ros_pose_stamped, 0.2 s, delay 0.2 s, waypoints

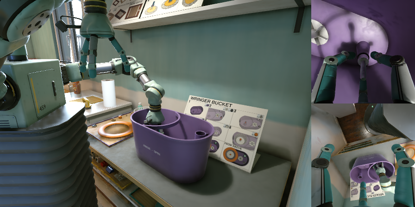R 361 -128 1280, 0 0 -100, 0 100 0, 142, tips 0 -82 147, 71 41 147, -71 41 147. L 524 161 897, 0 0 -100, -100 -2 0, 43, tips 0 29 146, 24 -15 146, -26 -15 146. Base. Camera 512 -655 1332, 2 96 -29, 100 -2 -1
right_pose: {position: {x: 0.3612, y: -0.1284, z: 1.2798}, orientation: {x: -0.001, y: -1.000, z: -0.001, w: 0.002}}
right_gripper: {position: 0.1421}
right_thumb: {thumb_x: 0.0000, thumb_y: -0.0818, thumb_z: 0.1467}
right_index: {index_x: 0.0708, index_y: 0.0407, index_z: 0.1467}
right_middle: {middle_x: -0.0707, middle_y: 0.0407, middle_z: 0.1467}
left_pose: {position: {x: 0.5244, y: 0.1607, z: 0.8973}, orientation: {x: -0.715, y: 0.699, z: 0.003, w: 0.000}}
left_gripper: {position: 0.0427}
left_thumb: {thumb_x: 0.0000, thumb_y: 0.0292, thumb_z: 0.1460}
left_index: {index_x: 0.0243, index_y: -0.0155, index_z: 0.1459}
left_middle: {middle_x: -0.0261, middle_y: -0.0149, middle_z: 0.1465}
base: {forward: 0.0000, left: 0.0000, turn_left: 0.000}

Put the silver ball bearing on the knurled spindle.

right_pose: {position: {x: 0.3613, y: -0.1287, z: 1.2799}, orientation: {x: -0.001, y: -1.000, z: -0.001, w: 0.001}}
left_pose: {position: {x: 0.5240, y: 0.1605, z: 0.9258}, orientation: {x: -0.715, y: 0.699, z: 0.003, w: 0.000}}
left_gripper: {position: 0.0436}
left_thumb: {thumb_x: 0.0000, thumb_y: 0.0301, thumb_z: 0.1470}
left_index: {index_x: 0.0258, index_y: -0.0150, index_z: 0.1469}
left_middle: {middle_x: -0.0263, middle_y: -0.0153, middle_z: 0.1464}
base: {forward: 0.0004, left: -0.0003, turn_left: -0.001}
